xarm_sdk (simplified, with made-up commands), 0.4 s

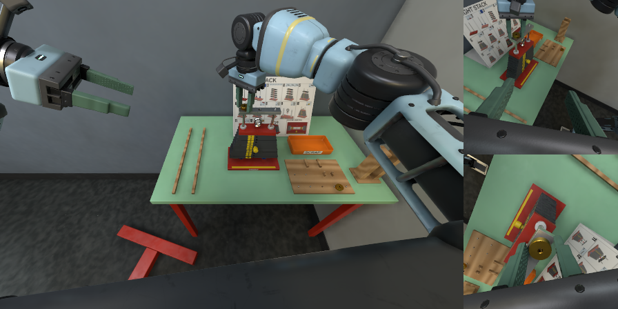R 652 -112 291, 0 0 -100, 79 61 0, 37. L 482 167 432, 17 -83 -54, -98 -20 -1, 74. Base. Head -7 49. Camera 174 -9 587, 66 -8 -75, -12 -99 0
right.set_servo_cartesian([651.8, -112.5, 291.4, -180.0, -0.2, 127.7])
right.set_gripper_position(288)
left.set_servo_cartesian([482.1, 166.7, 431.8, -179.4, -57.4, -79.1])
left.set_gripper_position(571)
base.move(0.0, 0.0, 0.0)
head.move(-6.9, 48.7)

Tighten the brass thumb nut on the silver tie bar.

right.set_servo_cartesian([651.8, -113.4, 291.0, -180.0, -0.2, 178.4])
left.set_servo_cartesian([482.1, 166.5, 431.8, -179.4, -57.4, -79.1])
